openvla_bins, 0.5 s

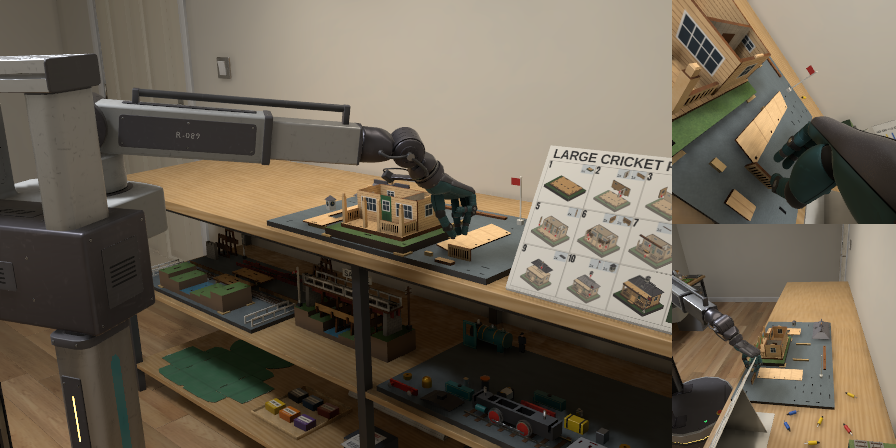R 261 15 1647, 22 97 9, 74 -23 63, 14, tips 14 33 122, 24 62 123, 7 62 123, -9 31 79, -18 32 70. Base. Camera 550, -5 -96 -27

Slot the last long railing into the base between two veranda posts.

129 136 129 128 128 128 38 128 128 128 128 128 128 128 128 128 128 128 128 128 128 128 128 128 128
